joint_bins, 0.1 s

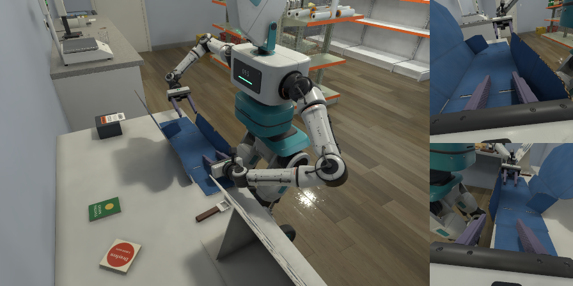R joints 67 94 -101 100 -22 70 -120, 298 -308 833, 2 91 -42, 100 -2 1, 76. L joints 37 60 -74 109 144 -37 79, 340 46 797, -1 -96 -28, -100 1 0, 54. Torso joints 289. Base. Camera 748 871 1522, -38 -72 -58, -88 47 -1

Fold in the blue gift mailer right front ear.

132 135 121 134 126 127 125 152 128 128 128 128 128 128 128 108 128 128 128 128
